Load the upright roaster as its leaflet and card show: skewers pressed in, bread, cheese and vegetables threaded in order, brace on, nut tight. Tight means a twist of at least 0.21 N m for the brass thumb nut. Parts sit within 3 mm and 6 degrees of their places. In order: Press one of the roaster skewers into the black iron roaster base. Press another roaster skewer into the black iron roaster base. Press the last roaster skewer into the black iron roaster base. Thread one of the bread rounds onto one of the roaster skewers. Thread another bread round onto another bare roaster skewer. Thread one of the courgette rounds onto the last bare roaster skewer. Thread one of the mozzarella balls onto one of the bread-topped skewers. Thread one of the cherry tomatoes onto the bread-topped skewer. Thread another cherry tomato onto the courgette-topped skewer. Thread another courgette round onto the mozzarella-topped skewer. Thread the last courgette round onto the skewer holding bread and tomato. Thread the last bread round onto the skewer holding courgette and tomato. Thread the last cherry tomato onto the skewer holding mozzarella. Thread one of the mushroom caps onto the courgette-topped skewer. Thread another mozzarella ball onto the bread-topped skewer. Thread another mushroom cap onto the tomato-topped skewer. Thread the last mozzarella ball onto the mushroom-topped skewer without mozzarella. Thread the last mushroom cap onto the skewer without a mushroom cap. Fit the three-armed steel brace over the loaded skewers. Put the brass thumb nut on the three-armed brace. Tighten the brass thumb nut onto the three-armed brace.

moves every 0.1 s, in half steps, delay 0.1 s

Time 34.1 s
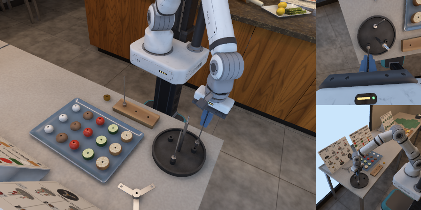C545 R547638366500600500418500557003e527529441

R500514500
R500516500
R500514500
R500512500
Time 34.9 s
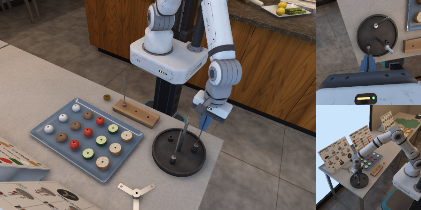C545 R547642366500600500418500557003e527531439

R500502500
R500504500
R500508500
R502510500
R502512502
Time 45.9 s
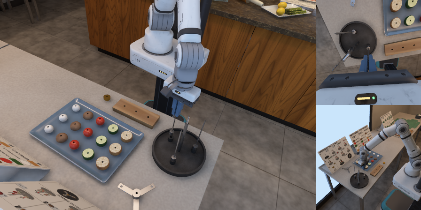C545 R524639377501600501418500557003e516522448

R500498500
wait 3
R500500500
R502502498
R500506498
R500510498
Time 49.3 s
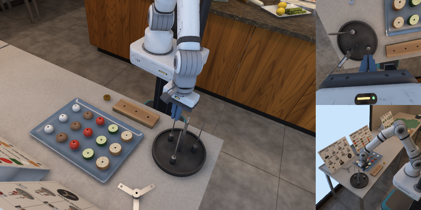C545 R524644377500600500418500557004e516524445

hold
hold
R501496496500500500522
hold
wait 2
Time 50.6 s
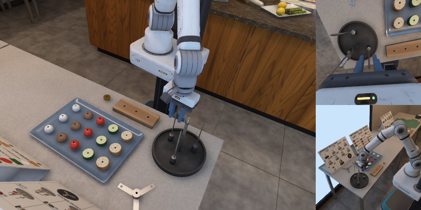C545 R524643376500600501418500557026e516524445

R498458502
R496444501
R490426503
R479420503500498500532
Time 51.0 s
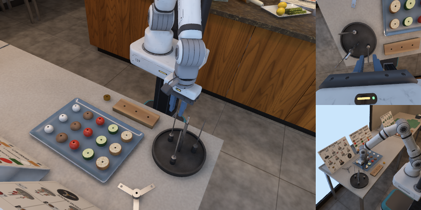C545 R524634377500600500418500557026e516521450

R449444504500492500500
R415478503500488500500
R399512503500488500500
R401534504500490500500
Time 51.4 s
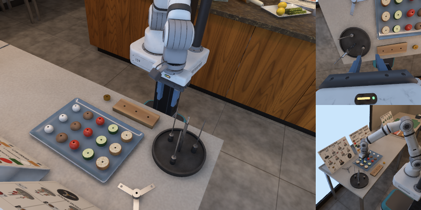C545 R509625377501600500414501551051e509517456

R417560502500492500500
R430582499
R440596498
R445602501
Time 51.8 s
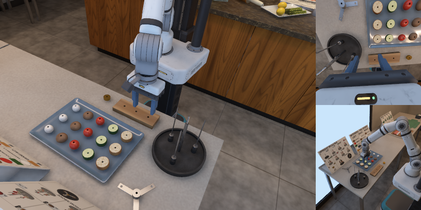C545 R495638377501600500412501548058e504521450

R447602501
R452598500
R460596499
R470592500
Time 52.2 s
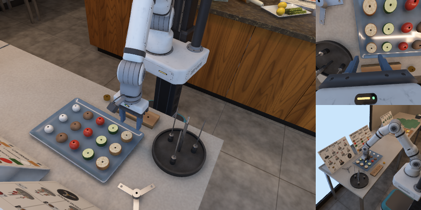C545 R483661377501600500412501548058e496532436

R484580502
R494562503
R500542502
R500528502
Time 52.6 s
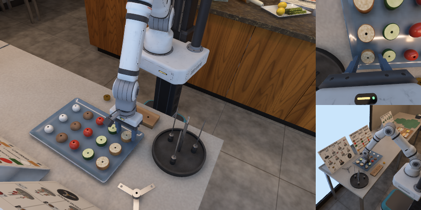C545 R481675377501600500412501548058e493540428

R500514500
hold
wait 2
R502500500500500500496
hold
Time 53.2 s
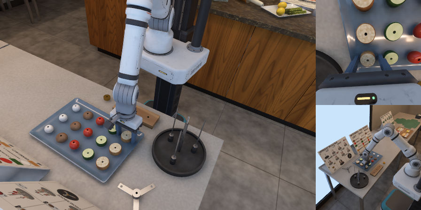C545 R481677377501600500412501548058e493541427

hold
R500500500500500500496
hold
R500498500500500500496
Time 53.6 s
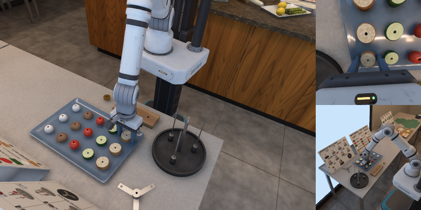C545 R481677377501600500412501548050e493541427

hold
R500500500500500500496
R500500500
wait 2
R500490498
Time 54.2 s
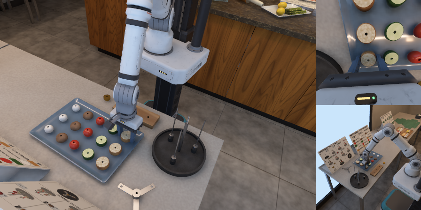C545 R481677377501600500412501548047e493541427

R502480498
R502468500
R502456502
R504440501
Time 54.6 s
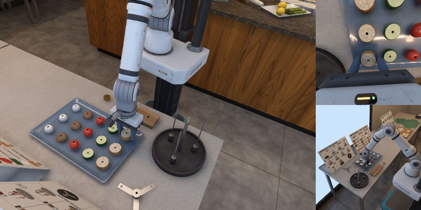C545 R482672377501600500412501548047e493539429

R510426499
R522412499
R533404498
R541402493
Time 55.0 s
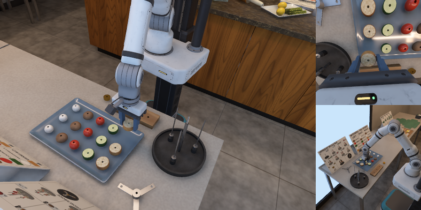C545 R486654377501600500412501548047e498528440

R544404489
R544406487
R544408487
R554418487
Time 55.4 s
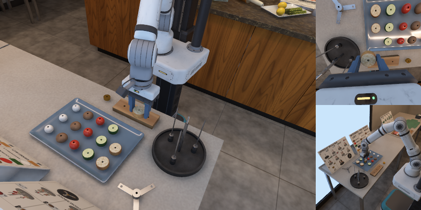C545 R495634374501600500412500548047e504521449

R568432485
R585456485
R595476486
R601496485
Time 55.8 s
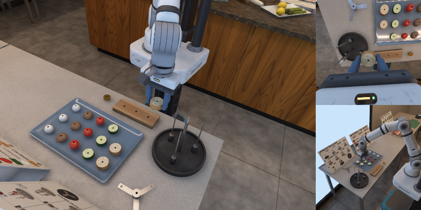C545 R508624372500600500412500548047e508519453

R601506483
R603508483
R603504483
R595500484
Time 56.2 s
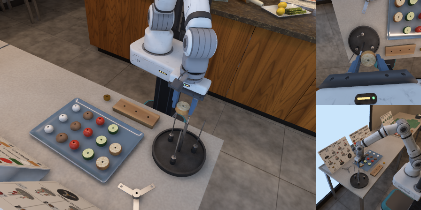C545 R532625368500600500412500548047e519522449

R583500484
R562508486
R544516489
R523520495
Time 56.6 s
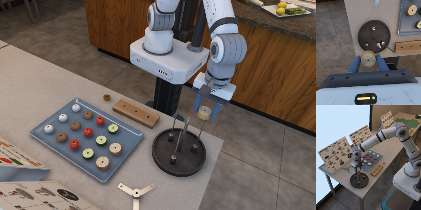C545 R546627366500600500412500548047e525525445

R508516499
R502510500
hold
hold
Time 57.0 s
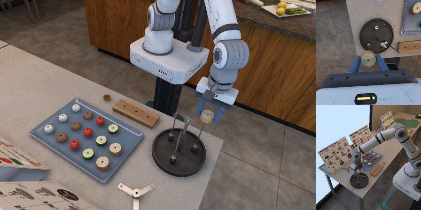C545 R547629366501600500412501548047e526526444

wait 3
R498502502
R498508502
R498514502
R500520502
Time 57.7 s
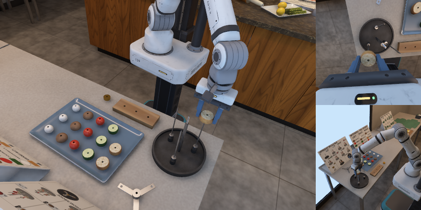C545 R547631366501600500412501548047e526526444

R500522502
R500518500
R500514498
R500510498
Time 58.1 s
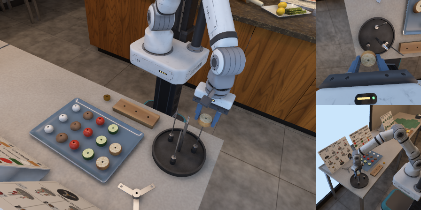C545 R547634366501600500412501548047e526528442

R500508500
hold
hold
hold
R500504500
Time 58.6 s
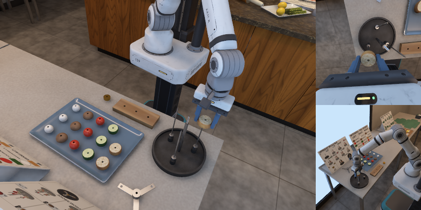C545 R547636366501600500412501548047e526528442

R500510498
R500520500
R500526502
R499534504
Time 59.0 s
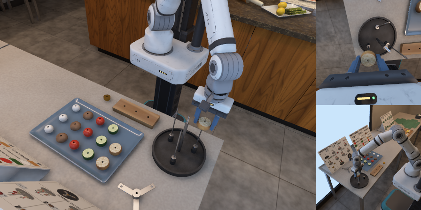C545 R547639366501600500412501548047e527529440

R500538502
R498536502
R498528500
R500520500
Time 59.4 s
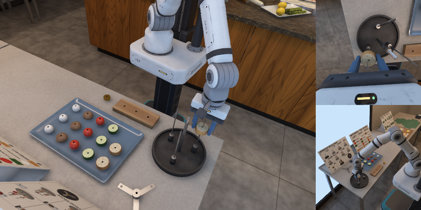C545 R547646366501600500412501548047e527532438

R502514500
R502508500
hold
hold
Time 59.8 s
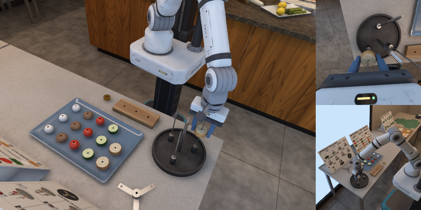C545 R547648366501600500412501548047e528533437

R500500500500500500514
R500500500500500500511
hold
hold
hold
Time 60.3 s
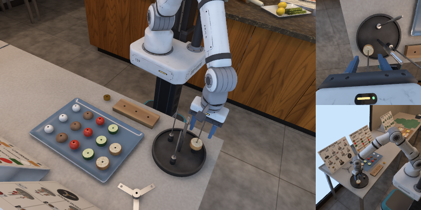C545 R547648366501600500412501548058e528533436

hold
R500490500
R498478500
R500458500
R502442502
